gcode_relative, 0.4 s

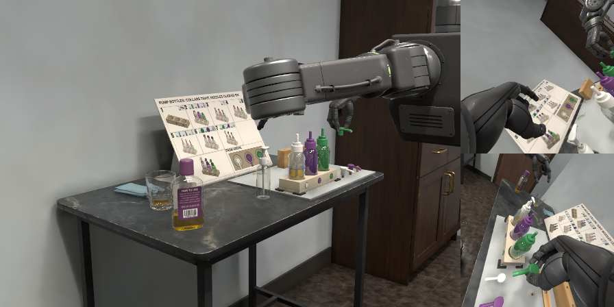R 425 -211 170, -3 -1 -100, 58 82 -3, 14, tips 12 25 104, 21 50 106, 5 52 105, -8 35 47, -18 35 43. L 474 140 222, 48 -43 -77, -57 52 -64, 25, tips 6 -21 104, 17 -79 105, 5 -37 53, -9 -36 47, -18 -35 42. Base. Camera -310 1153 397, 65 -73 -20, -75 -66 -1

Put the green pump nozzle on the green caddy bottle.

T1 G91 G1 X12.3 Y59.9 Z21.7 A-0.2 B0.8 C0.0 S0.0
T1 M100 (thumb) 0.1 -3.5 1.3
T1 M100 (index) -0.1 1.5 1.1
T1 M100 (middle) 0.2 1.9 1.6
T1 M100 (ring) -0.9 1.4 -1.5
T2 G91 G1 X0.0 Y0.3 Z0.0 A0.0 B0.0 C0.0 S24.6
